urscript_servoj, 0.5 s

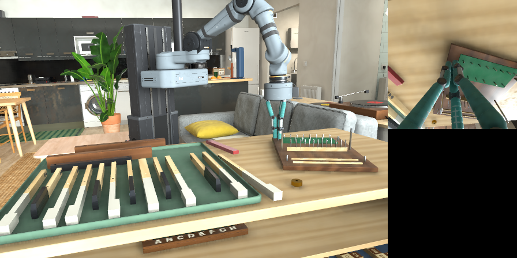R joints -12 7 55 102 -7 25 -5, 600 60 36, 2 0 -100, -7 100 0, 5. Torso joints 820. Base. Camera 1138 -908 303, -70 68 -21, 70 71 -4
servoj([-0.2060, 0.1295, 0.9635, 1.7760, -0.1230, 0.4367, -0.0889])
rq_move(244)
set_torso([0.820])
set_base([0.000, 0.000, 0.0000])

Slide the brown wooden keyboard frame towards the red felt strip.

servoj([-0.2055, 0.1396, 0.9055, 1.9638, -0.0771, 0.3148, -0.1284])
rq_move(255)
set_base([0.000, 0.000, -0.0003])
